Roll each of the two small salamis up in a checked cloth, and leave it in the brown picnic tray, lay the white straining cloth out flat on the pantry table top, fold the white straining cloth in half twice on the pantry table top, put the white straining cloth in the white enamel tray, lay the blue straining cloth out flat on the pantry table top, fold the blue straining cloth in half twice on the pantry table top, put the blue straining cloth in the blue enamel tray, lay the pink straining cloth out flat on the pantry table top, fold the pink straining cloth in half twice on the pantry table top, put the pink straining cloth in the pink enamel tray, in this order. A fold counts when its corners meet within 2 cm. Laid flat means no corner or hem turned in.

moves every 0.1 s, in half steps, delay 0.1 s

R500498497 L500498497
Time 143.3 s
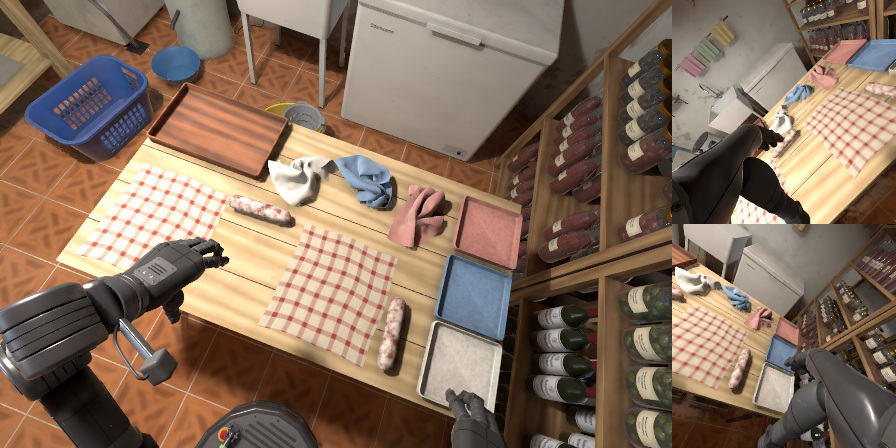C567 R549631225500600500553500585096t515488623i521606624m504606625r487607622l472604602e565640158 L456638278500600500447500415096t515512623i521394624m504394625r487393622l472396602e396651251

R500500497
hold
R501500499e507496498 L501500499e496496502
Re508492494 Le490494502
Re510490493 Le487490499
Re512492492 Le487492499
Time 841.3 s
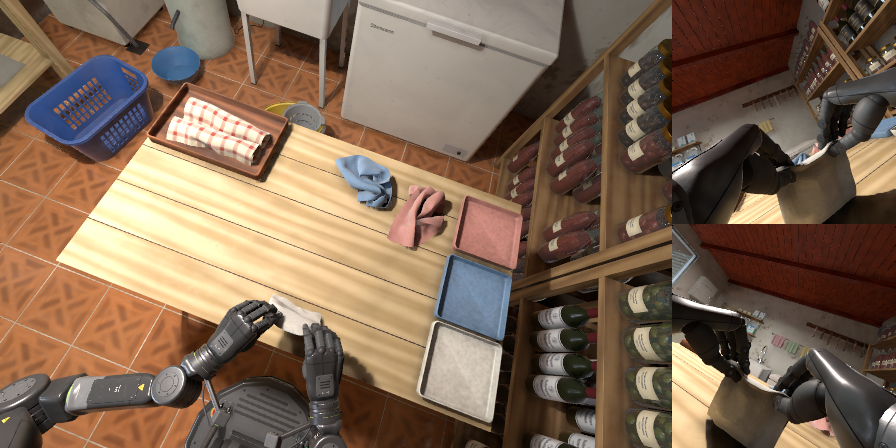C567 R503686265483557580507419559000t515536625i521552626m503549627r487548622l473549609e573682163 L484686272565558549465580451000t516463626i521448626m504450626r487453621l473451609e366694229

R509468519492500503500t502522492i499486494m501492496 L508468521493500502500t501475490i498516494
R508468518492500503500t501520493i499487495m501493496e511472526 L506468520493500502500t501477491i499515494e509472541
R508468518493502502500t502522492i498486494m501492496e510470528 L505468518493500505500t502475490
R508468518493502502500t502524491i496486494 L504468520493500505500t503473489i501518493m501507497
R506468520492500503500t501517494i497490496m501493497 L506468520492500503500t502472488
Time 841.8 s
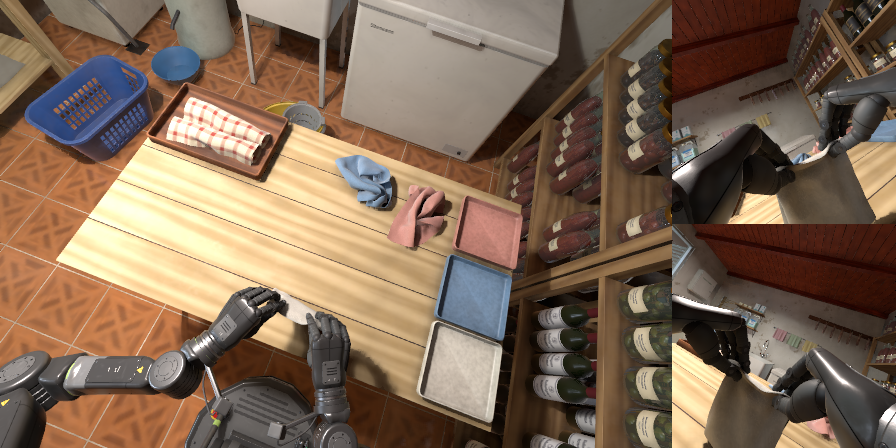C567 R505678270482562576509424564000t516536625i523551626m503549627r487548622l473549609e575675170 L486678277564563545463576446000t516462626i520448626m503450625r487453621l473451609e369687239

R508468518492500503500t500514495i498491496m501494497 L506470520493500502500t501475490i498516493m501506497
R506474514t501514496 L506474514496500502500t499482494i495511496m501503498
R503482508496500502500 L503482508496500502500t499484495i496509497
R502490504t501515495i499489496m502494497 Lt500483494i498511496
R500494500500500500500t501517494i499488496 L499494501t501480493i499512495m501504498
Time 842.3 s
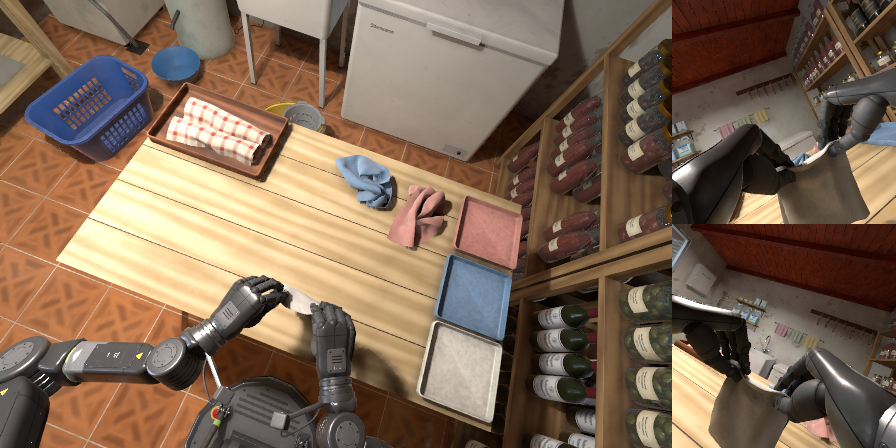C567 R506672274480566573511428568000t515536625i521552626m503549627r487548622l473549609e577670175 L488672281563566541462572442000t516462626i522448626m504450625r487453621l473451609e372681246

Rt501515495i499489496 Lt500483494i498511495
Rt500514496 Lt500485495i498511496m500503499
Ri498492497m500494497
hold
Ri498492497 Lt500485495
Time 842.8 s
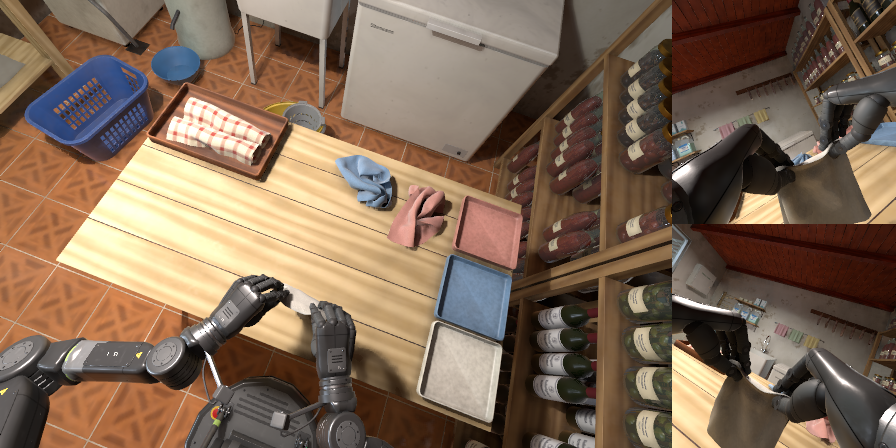C567 R506672274480566573511428568000t516535625i522550625m504549627r487548622l473549609e577670175 L487672281563566541462572442000t516462626i521448626m504450626r487453621l473451609e372681246

hold
Lm501503498
hold
B500497500
B500487500
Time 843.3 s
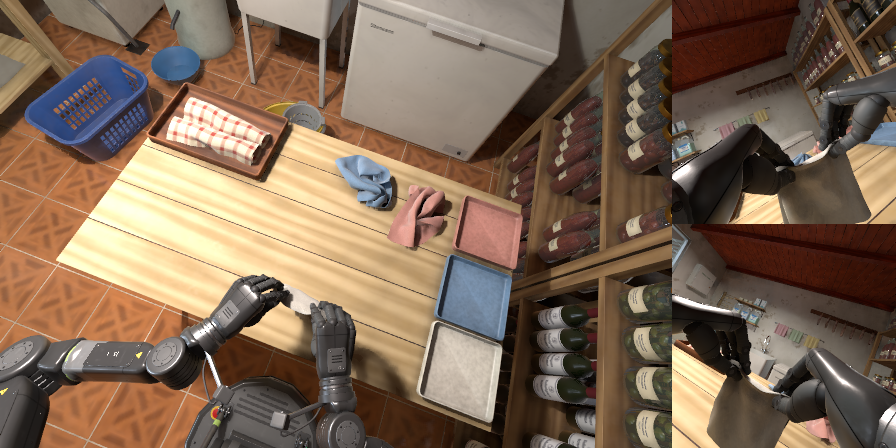C567 R506672274480566573511428568000t515535625i522550626m503549627r487548622l473549609e577670175 L487672281563566541462572442000t516462626i521448626m504450625r487453621l473451609e372681246

B500473500
Rt501517494i498490496 B500460500
Rt501520493i498489496m501493496 B499451499
Rt502522492i498488495 B499444499
Rt502524491i499487494m501492495 B500443500
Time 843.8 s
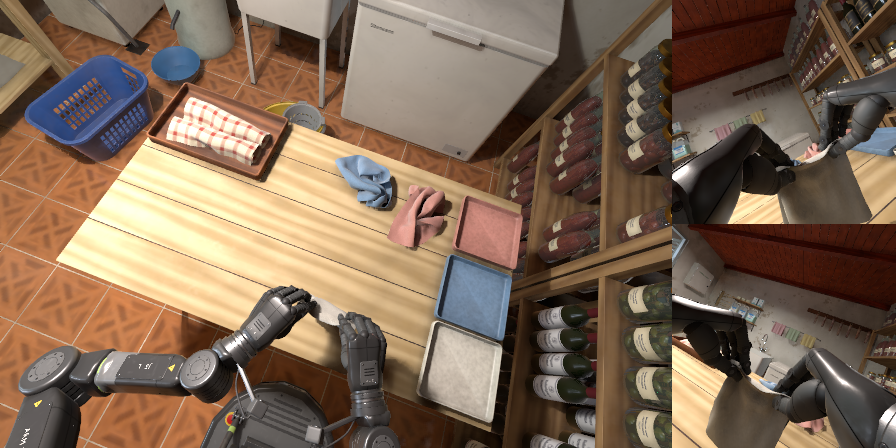C567 R524672267480566573511428568000t515535625i521550626m503549627r487548622l473549609e591669169 L505672275563566541462572442000t516462626i521448626m504450625r487453621l473451609e387681241

Rt502521492i499487495m501493496 Lt501482494i499512495m500504498 B500445500
Rt501514495i499490496m501494497 Lt501480493i499513495m500505498 B500451500
Rt500514496i496491497 Lt500485495i499511496m500504499 B500462499
B500474499
B500488500
